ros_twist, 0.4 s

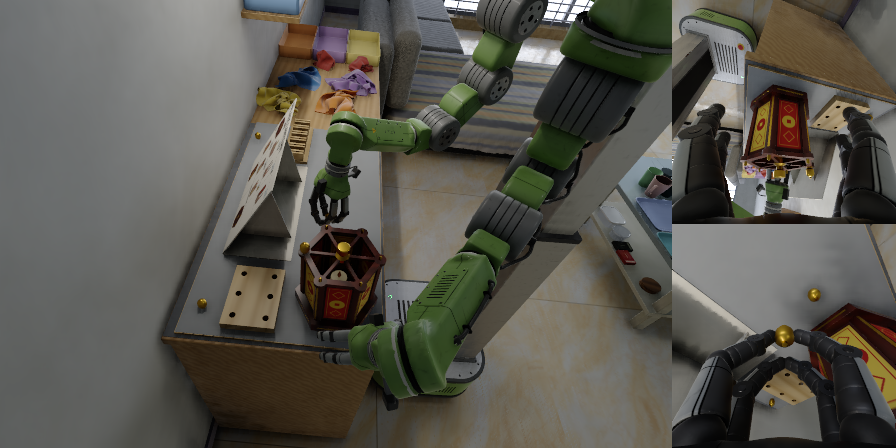R 468 68 938, 13 13 -98, -71 70 0, 15, tips 18 -15 146, 18 17 146, -18 6 146, -18 -4 146. L 383 436 1005, 11 -48 -87, 97 23 0, 126, tips 18 74 147, 18 -74 147, -18 -74 147, -18 74 147. Base. Camera 475 736 1645, -4 -68 -74, -100 -3 8

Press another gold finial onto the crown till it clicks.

right_twist: {linear: {x: -0.017, y: -0.012, z: 0.186}, angular: {x: 0.00, y: 0.00, z: 0.00}}
right_gripper: {position: 0.001}
right_thumb: {thumb_x: 0.000, thumb_y: 0.000, thumb_z: 0.000}
right_index: {index_x: 0.000, index_y: 0.000, index_z: 0.000}
right_middle: {middle_x: 0.000, middle_y: 0.000, middle_z: 0.000}
right_ring: {ring_x: 0.000, ring_y: 0.000, ring_z: 0.000}
left_twist: {linear: {x: 0.000, y: 0.000, z: 0.000}, angular: {x: 0.00, y: 0.00, z: 0.00}}
left_gripper: {position: 0.126}
left_thumb: {thumb_x: 0.000, thumb_y: 0.000, thumb_z: 0.000}
left_index: {index_x: 0.000, index_y: 0.000, index_z: 0.000}
left_middle: {middle_x: 0.000, middle_y: 0.000, middle_z: 0.000}
left_ring: {ring_x: 0.000, ring_y: 0.000, ring_z: 0.000}
cmd_vel: {linear: {x: 0.000, y: 0.000}, angular: {z: 0.000}}
